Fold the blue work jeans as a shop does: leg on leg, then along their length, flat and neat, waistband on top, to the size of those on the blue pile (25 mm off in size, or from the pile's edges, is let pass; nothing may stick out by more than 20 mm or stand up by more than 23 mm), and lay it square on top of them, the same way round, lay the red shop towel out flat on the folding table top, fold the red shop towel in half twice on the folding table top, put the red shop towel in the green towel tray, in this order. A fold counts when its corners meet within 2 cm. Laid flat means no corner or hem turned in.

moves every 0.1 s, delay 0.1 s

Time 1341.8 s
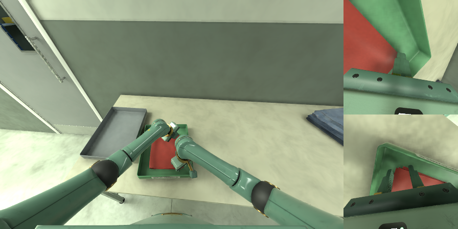C545 R515656308499600499418499442039e576608267 L513656360545581537562442553000e447600280 E500546

hold
hold
R500501501
R500503502
R500504502
R501504501
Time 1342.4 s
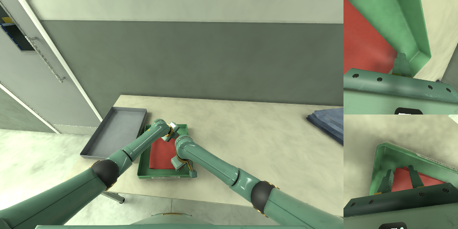C545 R515657308499600499418499442039e575608267 L513656360545581537562442553000e447600280 E500546

R500503500
R500503499
hold
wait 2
R500501500
R500502500
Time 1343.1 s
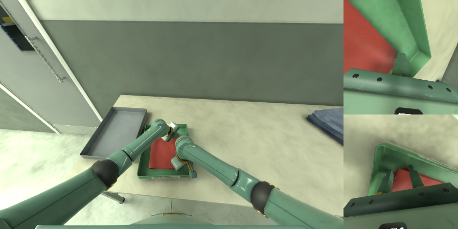C545 R515658308499600499418499442039e575608267 L513656360545581537562442553000e447600280 E500546

hold
hold
R500500499
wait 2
R500501500
R500502500
hold
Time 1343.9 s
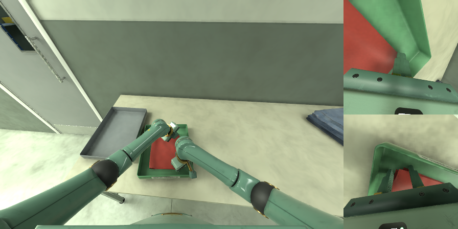C545 R515659308499600499418499442039e575608267 L513656360545581537562442553000e447600280 E500546

hold
hold
R500501499501500499495
R499501499501500499490
hold
R499501499500500500495
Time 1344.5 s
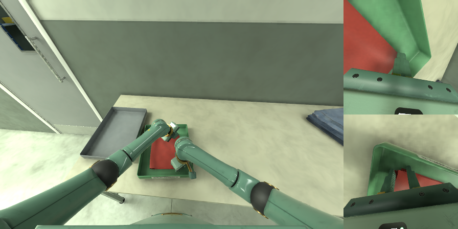C545 R515659308499600500418500442029e575608267 L513656360545581537562442553000e447600280 E500546

hold
hold
R500501499
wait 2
R501502499499500500506
R502502500499500500511
R503502501
